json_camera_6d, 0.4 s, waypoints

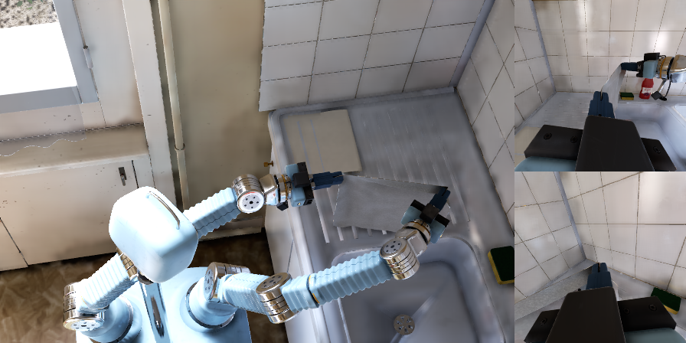R 448 58 1769, 57 -62 54, 81 52 -27, 2. L 195 16 1791, 97 -16 16, 21 92 -33, 2. Camera 2672, 3 -51 -86
{"right": {"position": [0.448, 0.058, 1.769], "rotation": [0.108, -0.592, -0.799, 0.812, 0.516, -0.272], "gripper": 0.002}, "left": {"position": [0.195, 0.016, 1.791], "rotation": [0.094, -0.350, -0.932, 0.206, 0.923, -0.326], "gripper": 0.002}}

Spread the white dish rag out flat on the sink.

{"right": {"position": [0.448, 0.057, 1.769], "rotation": [0.106, -0.591, -0.799, 0.809, 0.518, -0.276], "gripper": 0.000}, "left": {"position": [0.193, 0.015, 1.792], "rotation": [0.091, -0.353, -0.931, 0.208, 0.921, -0.329], "gripper": 0.000}}
